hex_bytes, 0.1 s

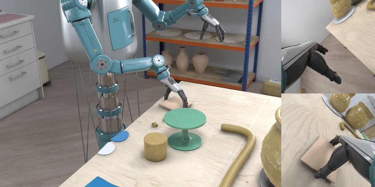R 138 809 1645, 0 100 0, 69 0 -73, 96, tips 15 -15 121, 22 113 119, 4 114 119. L 367 584 1982, 0 100 0, -87 0 49, 96, tips 15 12 123, 21 -106 124, 4 -106 125. Camera 1664, -2 41 91, 100 4 0

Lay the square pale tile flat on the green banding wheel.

7E58217008067FF7E6000800800800800800800800800800800800800800800800000800800800800800800800800800
